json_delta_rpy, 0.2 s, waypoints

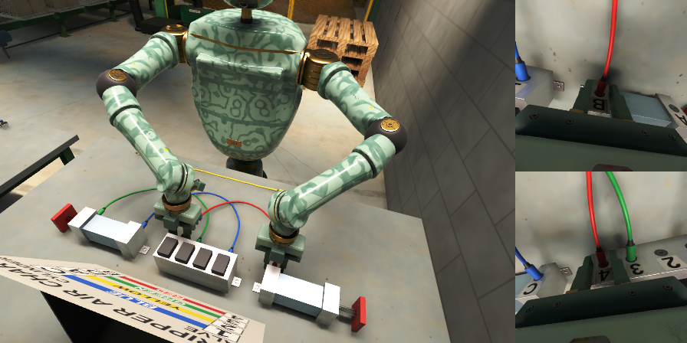R 538 -13 900, 14 0 -99, 0 100 0, 30. L 537 257 900, 14 -1 -99, 0 100 -1, 30. Base. Camera 868 261 1532, -72 -16 -68, -28 96 7

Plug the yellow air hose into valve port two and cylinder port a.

{"right": {"position": {"x": -5.1, "y": -6.9, "z": 21.2}, "rotation": {"roll": 0.0, "pitch": 0.0, "yaw": 0.1}}, "left": {"position": {"x": -4.3, "y": -2.6, "z": 22.1}, "rotation": {"roll": -0.1, "pitch": -0.6, "yaw": -0.3}}, "base": {"forward": 0.0, "left": -0.1, "turn_left": 0.0}}
